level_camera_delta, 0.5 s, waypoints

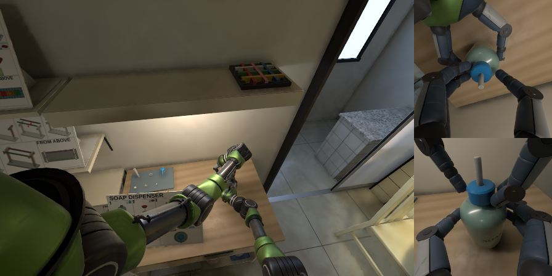R 100 880 530, -12 31 94, 99 -1 13, 69, tips 0 -43 145, 12 43 146, -12 44 146. L 97 833 535, 1 100 0, -94 1 33, 44, tips 0 31 145, 12 -29 146, -12 -30 146. Base. Camera 970, 0 71 71, 100 0 0

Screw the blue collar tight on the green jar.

R500501500500500501485t500529494i500477496m500476496 L499500500500493500486t500490500i500504500m500503500 B500500500
